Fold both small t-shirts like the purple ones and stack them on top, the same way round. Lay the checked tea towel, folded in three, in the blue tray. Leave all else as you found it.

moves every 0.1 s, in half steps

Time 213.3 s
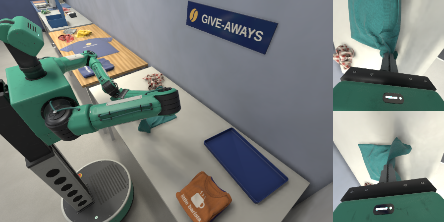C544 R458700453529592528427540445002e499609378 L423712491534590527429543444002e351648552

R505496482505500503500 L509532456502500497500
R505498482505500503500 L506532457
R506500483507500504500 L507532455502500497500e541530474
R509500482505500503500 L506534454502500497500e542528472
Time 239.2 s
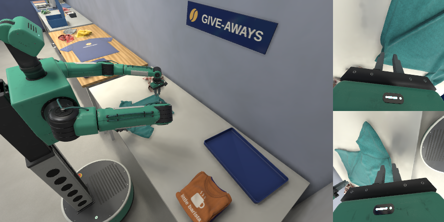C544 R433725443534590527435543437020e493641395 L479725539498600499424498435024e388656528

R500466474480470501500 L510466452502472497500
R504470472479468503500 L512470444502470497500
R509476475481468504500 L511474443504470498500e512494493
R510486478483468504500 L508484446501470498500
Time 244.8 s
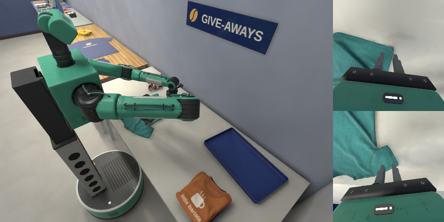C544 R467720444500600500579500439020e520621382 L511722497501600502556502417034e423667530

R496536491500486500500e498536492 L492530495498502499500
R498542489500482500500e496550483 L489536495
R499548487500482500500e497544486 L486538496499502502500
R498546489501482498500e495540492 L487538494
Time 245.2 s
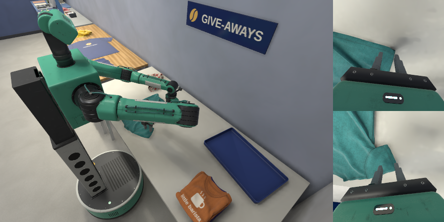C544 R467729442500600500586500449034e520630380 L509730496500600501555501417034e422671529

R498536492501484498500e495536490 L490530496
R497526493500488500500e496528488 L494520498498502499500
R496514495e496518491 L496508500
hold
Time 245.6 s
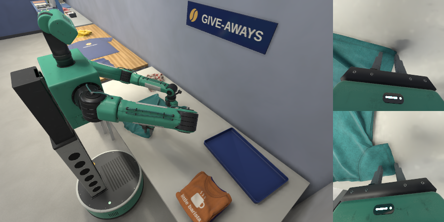C544 R467735440500600500590500457034e519636378 L508735495500600501554500416034e421673528

hold
R499498502
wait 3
R498498503
hold
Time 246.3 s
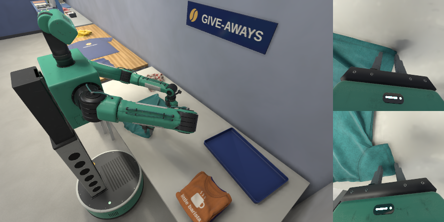C544 R467735441500600500590500457034e519636378 L508735495500600501554500416034e421673528

hold
hold
R497502501 L497502501
R497506501 L497506501
R497506501 L497508501
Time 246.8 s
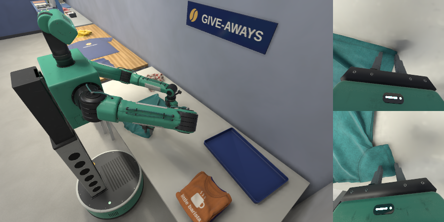C544 R467736441500600500590500457034e519637378 L508736495500600501554500416034e421673528

R497506501 L498508499
R496506502 L497506498
R496504502 L496504500
R497502501 L497502501
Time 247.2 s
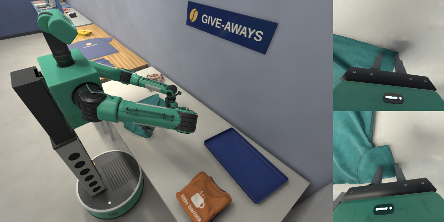C544 R467737441500600500590500457034e519638379 L508737495500600501554500416034e421674527

L497502501
hold
hold
R497500501500500500492 L497502501500500500492
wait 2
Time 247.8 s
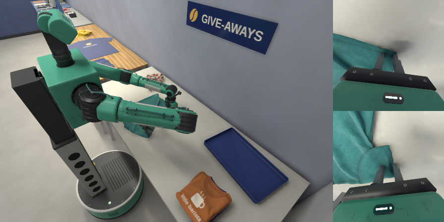C544 R467737441500600500590500457026e519638379 L508737495500600501554501416026e421674527

R498502499500500500492 L497502501500500500492
hold
R498500499498500499492 L497502501498500499492
hold
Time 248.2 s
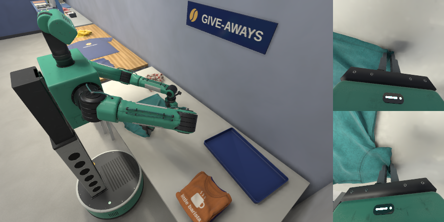C544 R467737441500600500590500457011e519638379 L508737495500600501554500416011e421674527

R497502501500500500496 L497502501500500500496
hold
R498502499500500500497 L497502501500500500497
hold
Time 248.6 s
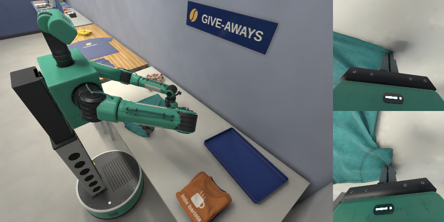C544 R467737441500600500590500457003e519638379 L508737495500600501554500416003e421674527

hold
hold
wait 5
R497488501500504500500 L497496501
R496472502500510500500 L497488501
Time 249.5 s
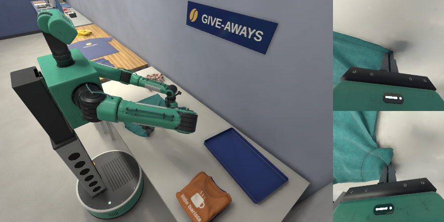C544 R467736441500600500589500455002e519637378 L508737495500600501554500416003e421674527

R495454508500516500500 L498480499
R491442513498520499500 L498476499498500499500
R484440521498520496500 L499478502497500498500
R478444526494520494500 L497480505495500497500
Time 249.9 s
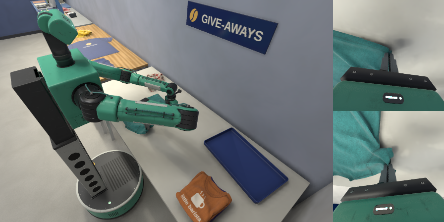C544 R465724445502600499582498442002e519634380 L508732495501600499554498416003e420673529

R473448535492520495500 L496484507492500495500
R470458540490520494500e502482579 L495486508490500494500
R468464543491518492500e495486589 L492488509488500492500
R468470546489518491500 L491488511487500491500
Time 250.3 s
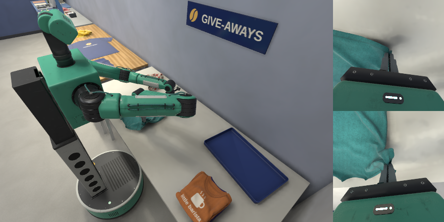C544 R459715453506599492572490432002e519630396 L507730497506599491554489417003e417674533

R469474549489518491500 L492488509487500491500
R468478551489518491500 L492490509487500491500
R466486549490518489500 L492494509487502491500
R465490551489516488500 L492494509487502491500
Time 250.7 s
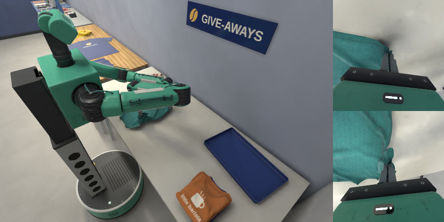C544 R452712464512598482561479424002e515630416 L506728499512598481552478418003e411677538

R464496553489516488500 L492496509487500491500
R463502555491518487500 L492498512487500491500
R463506550491518487500 L491500511487500491500
R465510547491518487500 L494498510486500489500e475510517
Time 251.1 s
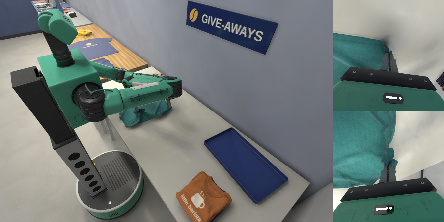C544 R445712476518595473548468419002e506633435 L505728501518594472551466421003e406680541

R466518545493518486500 L492502509485500490500
R468526546491518485500 L492506509485500490500
R471536541491518485500 L493508507485500490500
R473542535492518483500 L496510507486500489500
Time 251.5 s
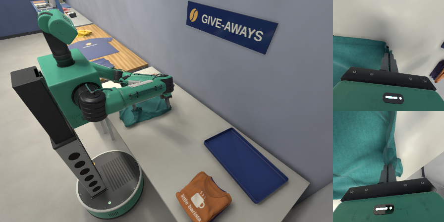C544 R438719486524590463533457416002e495638450 L503730504525589461548454425003e399683544

R480548528491520480500 L497512505484500488500
R486550522491520480500 L495512504483500489500
R490544515494516484500 L496510502487500491500
R495534508496512488500 L500506500490500494500
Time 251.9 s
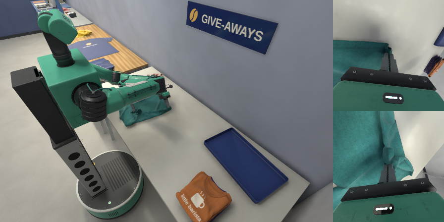C544 R435729490529584454515448416002e484645459 L503733505531582452544443430003e394687544

R497518501 L501502498493500496500
R499506497499502497500
hold
R499498497
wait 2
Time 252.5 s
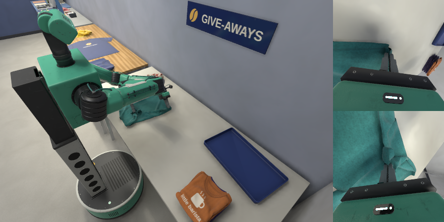C544 R435731490530583453512447416002e482647460 L503733505532581450543441432003e393688544

R500498496
L500498496
R500498496
hold
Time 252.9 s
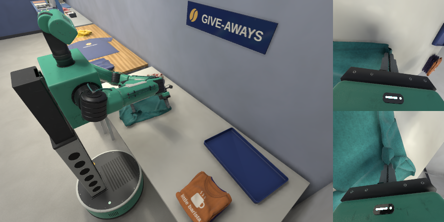C544 R436731490530583453513447416002e482647460 L503733505532581450543441432003e393688544

hold
hold
R494500501 L497496501
R492500505 L497494505
R491500506 L493492507
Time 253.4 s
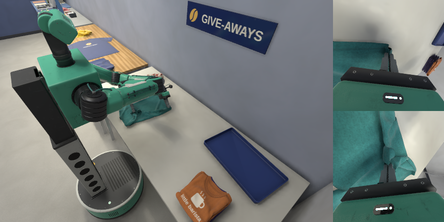C544 R435731491530583453513447416002e481647460 L503732506532581450543441432003e393688544

R492498505 L493492507
L495494504
hold
R501500498
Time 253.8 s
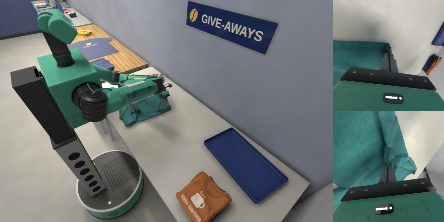C544 R434731492530583453513447416002e480648461 L502731507532581450543441432003e392688545

hold
R499498497500500500516 L499498497500500500515
R498496499
R497496501 L498496499
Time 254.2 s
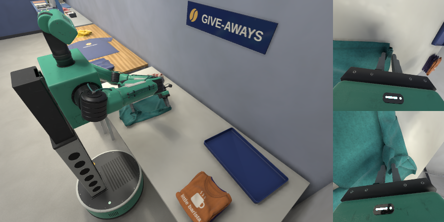C544 R434731492530583453513447416018e480648461 L502731507532581450543441432018e392688545

R497496501 L497494501
R498494499
L498496499
hold
hold
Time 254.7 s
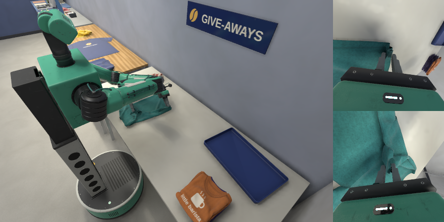C544 R434730492530583453513447416018e480647461 L502731507532581450543441432018e392688546

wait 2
R496498502 L497498501
R494498506502500501500 L494498506
R490498508 L489498514
R488498511502500501500 L485498519
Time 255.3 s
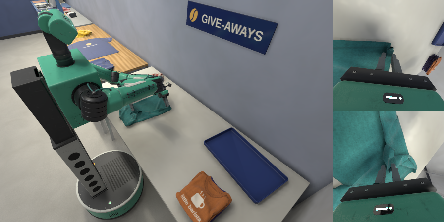C544 R433730494530583453513448416018e479647462 L501731509532581450543441432018e390687546

R487496513503500502500 L483498523
R491496511 L484498521
R494494510505498503500 L484496521
R492490509508496505500 L485492524
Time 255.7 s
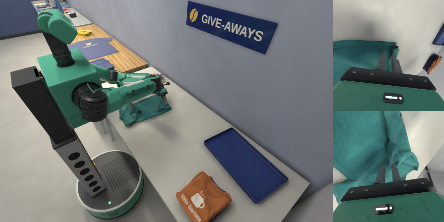C544 R431730497529585455514450415018e478647463 L497731514532581450543441432018e387687549

R490478508512494510500 L485480524
R488466507515492514500 L485468524502500501500
R491458504517490518500 L484462521508500505500
R493456500517488518500 L485460516515500510500
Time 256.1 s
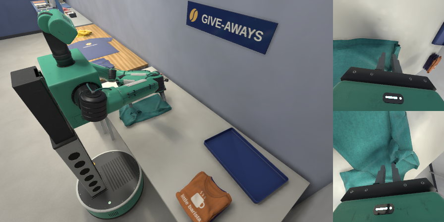C544 R428723499522591466524461411018e483643460 L494725520531582452544443430018e384685553

R500458493518486516500 L484458514520500513500
R505460489518486516500 L482458513524500515500e518460524
R508466488515490514500 L483464504520502513500e520464517
R508472488510492511500 L488472500515502510500
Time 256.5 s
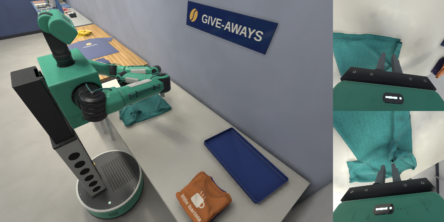C544 R429715497514597480536476410018e492638453 L491717522523591466549459423018e387677558

R504484490506496506500 L494484498
hold
L497498498500500500500
hold
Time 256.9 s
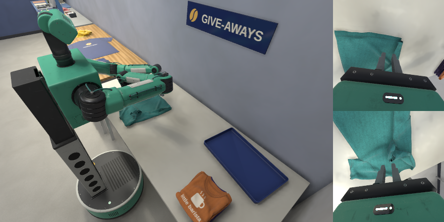C544 R430713496511598483538479410018e494637451 L490715522520593469549463421018e388676558

R499498497500500500512 L500498496500500500522
R500498496503506499500 L504500490504506500500
R502498494504514500500 L506500483506514502500
R501500491506520502500 L512500474511524502500
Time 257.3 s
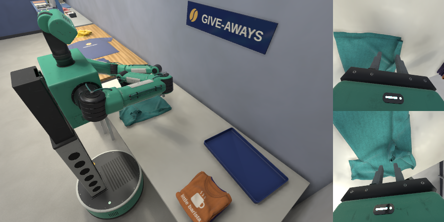C544 R430713496511598483534481408030e495638450 L491715521519594470545465418040e390675558

R499500490506526502500 L516500472515530502500
R498500492508530503500 L517500470515534502500
R497500493509530501500 L514500474516534501500
R498500492509528501500 L513502473516532501500
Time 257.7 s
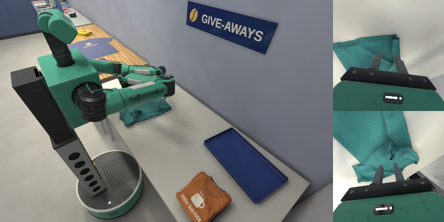C544 R430713495506599487514487402030e498640446 L494716515511597477524475406040e399672554

R498502492509528501500 L513502473517532504500
R497504493509530501500 L512504474517534504500
R499504494508530503500 L513504475516534501500
R498504492508528503500 L512506477515532502500
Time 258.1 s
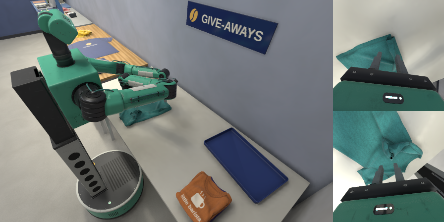C544 R429714494503600492492493401030e500642442 L497717510504599487500487401040e407668550

R498504492509528501500 L512504477515532502500
R497504493509530501500 L512504477516532501500
R495502492509530501500 L511504476515532502500
R495502492506530502500 L512504477511534502500
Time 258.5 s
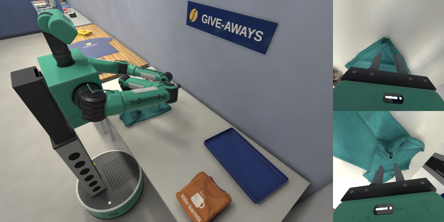C544 R429715492501600499470499405030e502645438 L500719505501600498476498403040e415665544

R495504492503532502500 L513506475506536499500e526484481
R497508493502532501500 L513510475503536499500
R497510493500532500500 L513510475500536500500
R497510493499534497500 L514514474500536500500
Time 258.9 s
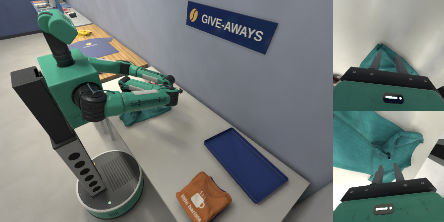C544 R429717491500600500448500415030e502649436 L503721500500600500450500413040e419662540

R497510493501534498500 L513516475500536500500
R495512492500534500500 L512518477500536500500
R497514493500532500500 L509520482501536498500
R499514494500530500500 L505522489501534498500
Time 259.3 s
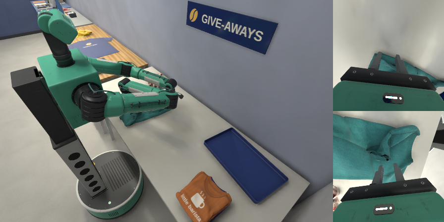C544 R428720490500600500428500431030e501654434 L506725495500600500429500430040e423663535

R499514494500526500500 L500522496500528500500
R500514496500520500500 L499524497500522500500
R500516496500516500500 L499526497500516500500
R500514496500512500500 L498522499500512500500
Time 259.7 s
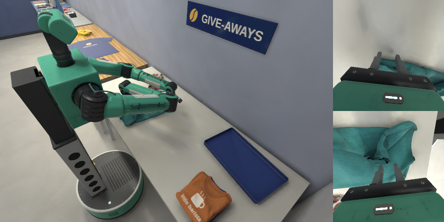C544 R429723489500600500418500443030e501657432 L507731494500600500418500443040e423664533

R499510494500508500500 L497516498498508499500
L497508498
hold
R497500501
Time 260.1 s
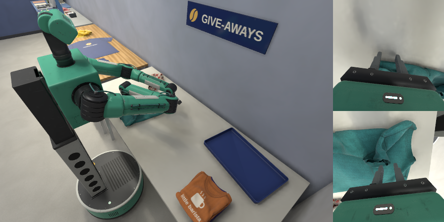C544 R429725488500600500416500446030e501658432 L507733494500600500416500447040e423665533

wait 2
R498498499
L497498501
R497498501
L497498501
